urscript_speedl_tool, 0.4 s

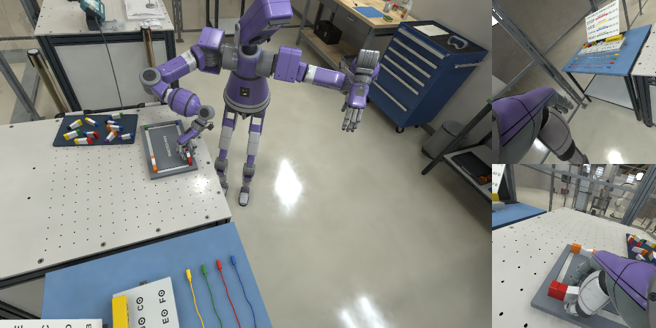R -171 940 838, 10 94 -32, -94 -1 -33, 20, tips 15 29 125, 24 64 126, 7 64 126, -10 40 64. L 460 627 818, 0 100 0, 17 0 98, 96, tips 15 12 123, 21 -106 124, 4 -106 125, -13 -107 122. Base. Camera 978, 8 75 65, 99 -11 0

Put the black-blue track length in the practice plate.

speedl(in_tool([0.015, 0.002, -0.047, 0.00, 0.00, 0.00]), a=5) # right
rq_move(196) # right
set_thumb([0.000, 0.000, 0.000]) # right
set_index([0.000, 0.002, 0.000]) # right
set_middle([0.000, 0.005, 0.000]) # right
set_ring([0.000, 0.000, 0.000]) # right
speedl(in_tool([0.000, 0.000, 0.000, 0.00, 0.00, 0.00]), a=5) # left
rq_move(0) # left
set_thumb([0.000, 0.000, 0.000]) # left
set_index([0.000, 0.000, 0.000]) # left
set_middle([0.000, 0.000, 0.000]) # left
set_ring([0.000, 0.000, 0.000]) # left
set_base([0.000, 0.000, 0.000])
